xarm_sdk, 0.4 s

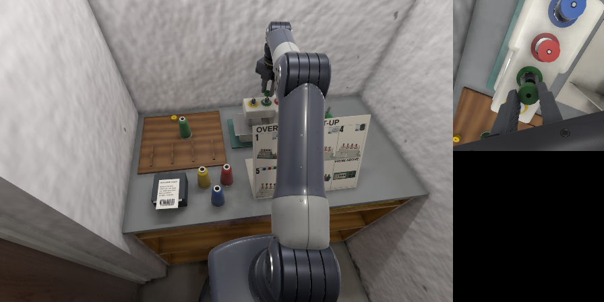R 696 -109 243, 0 0 -100, -75 -66 0, 27. Base. Head -7 54. Camera 15 144 818, 58 -7 -81, -13 -99 0
arm.set_servo_cartesian([696.4, -108.6, 243.0, 179.9, 0.1, -48.7])
arm.set_gripper_position(206)
base.move(0.0, 0.0, 0.0)
head.move(-7.3, 54.0)

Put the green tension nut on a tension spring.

arm.set_servo_cartesian([695.6, -109.8, 241.0, 179.9, 0.1, -48.7])
arm.set_gripper_position(0)
head.move(-7.2, 53.9)
